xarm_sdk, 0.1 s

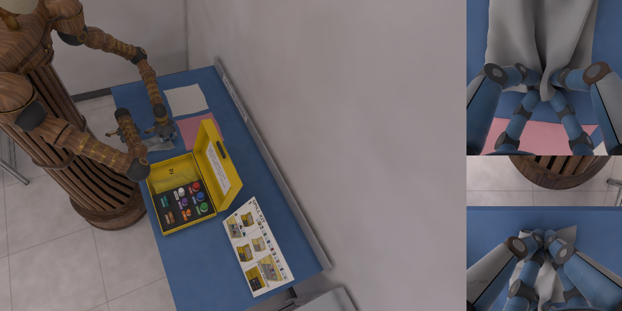R 277 52 869, -1 -1 -100, 30 95 -1, 5, tips 0 -10 183, 9 2 183, 2 14 181, -10 0 184. L 472 143 840, 5 4 -100, -98 17 -4, 25, tips 0 23 177, 23 0 177, 0 -22 177, -22 0 177. Base. Camera 793 -830 2392, 6 50 -86, 99 7 11
right.set_servo_cartesian([277.3, 51.8, 868.7, -179.4, -0.7, 162.6])
right.set_gripper_position(20)
right.move_thumb(0.0, -9.9, 182.8)
right.move_index(8.9, 1.5, 183.3)
right.move_middle(1.7, 14.3, 180.7)
right.move_ring(-10.2, 0.1, 183.8)
left.set_servo_cartesian([472.2, 143.3, 840.2, -177.7, 2.7, -99.7])
left.set_gripper_position(110)
left.move_thumb(0.0, 23.3, 177.1)
left.move_index(22.5, 0.1, 176.8)
left.move_middle(0.0, -21.6, 176.6)
left.move_ring(-21.8, 0.0, 176.9)
base.move(0.0, 0.0, 0.0)

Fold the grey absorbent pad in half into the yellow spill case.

right.set_servo_cartesian([277.5, 51.7, 868.7, -179.4, -0.7, 162.6])
right.set_gripper_position(0)
right.move_thumb(0.0, 4.0, 175.5)
right.move_index(-7.4, 0.2, 174.6)
right.move_middle(0.4, 0.5, 173.0)
right.move_ring(7.7, 0.4, 174.9)
left.set_servo_cartesian([472.2, 143.1, 839.9, -177.7, 2.7, -99.7])
left.set_gripper_position(93)
left.move_thumb(0.0, 22.1, 177.1)
left.move_index(21.2, 0.1, 176.7)
left.move_middle(0.0, -20.0, 176.6)
left.move_ring(-20.3, 0.0, 176.9)
base.move(-0.1, 0.0, 0.0)
